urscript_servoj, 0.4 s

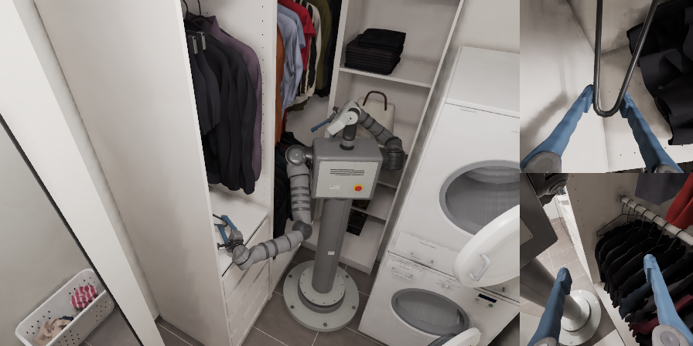R joints 65 23 -50 109 -92 95 -77, 354 79 1142, -47 73 -50, 79 60 13, 124. L joints -52 -9 119 80 -83 116 -57, -239 595 1024, 87 48 -6, 27 -39 88, 39. Camera -1323 350 2230, 77 4 -63, 4 -100 -1
servoj([1.1296, 0.3998, -0.8676, 1.9073, -1.6000, 1.6572, -1.3494]) # right
rq_move(0) # right
servoj([-0.9019, -0.1585, 2.0685, 1.3916, -1.4479, 2.0294, -0.9988]) # left
rq_move(175) # left

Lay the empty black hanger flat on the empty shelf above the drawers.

servoj([-0.9130, -0.1577, 2.0586, 1.3967, -1.4624, 2.0240, -1.0048]) # left
rq_move(192) # left
